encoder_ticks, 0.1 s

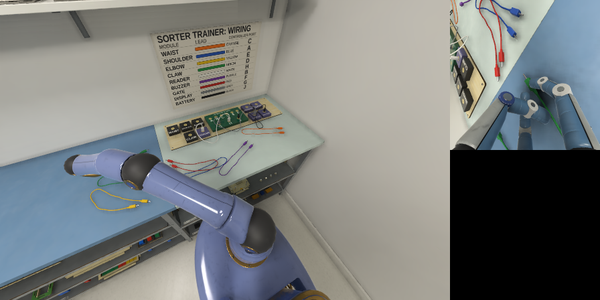R joints -43 63 7 52 -34 98 -41, 504 280 29, 3 -67 -75, -5 74 -67, 26, tips 0 29 102, 15 8 147, -15 9 146. Torso joints 454. Base. Camera 9 118 654, 57 -28 -77, -44 -90 0
1563,2763,2127,2637,1656,3160,1586,26,0,29,102,15,8,147,-15,9,146,454,0,0,2048

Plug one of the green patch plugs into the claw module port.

1541,2807,2107,2585,1636,3206,1588,26,0,29,102,15,8,147,-15,9,146,454,0,0,2048
